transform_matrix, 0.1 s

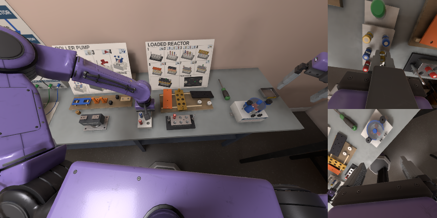R 424 -452 311, 0 0 -100, -50 -87 0, 94. L 418 127 52, 0 0 -100, 14 -99 0, 16. Base. Head 5 59. Camera 118 6 620, 52 5 -85, 9 -100 0
right matrix: 0.868 -0.497 -0.002 0.424 -0.497 -0.868 0.002 -0.452 -0.003 0.000 -1.000 0.311; gripper: 0.094
left matrix: 0.990 0.140 0.003 0.418 0.140 -0.990 0.003 0.127 0.004 -0.003 -1.000 0.052; gripper: 0.016
base: 0.000 0.000 0.000
head: 0.088 1.023

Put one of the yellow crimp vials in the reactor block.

right matrix: 0.868 -0.497 -0.002 0.424 -0.497 -0.868 0.002 -0.453 -0.003 0.000 -1.000 0.311
left matrix: 0.990 0.140 0.004 0.418 0.140 -0.990 0.003 0.127 0.004 -0.002 -1.000 0.057; gripper: 0.013
